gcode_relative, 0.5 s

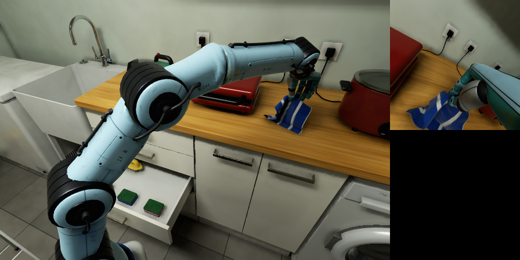R 448 -819 605, 9 -16 -98, 46 -87 19, 0, tips 18 44 149, 26 60 149, 5 58 149, -15 58 145, -33 60 130. Camera -63 -197 1000, 73 -29 -62, -38 -92 -2

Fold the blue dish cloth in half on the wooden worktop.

G91 G1 X19.3 Y-36.6 Z-27.7 A3.2 B1.6 C0.1 S0.0
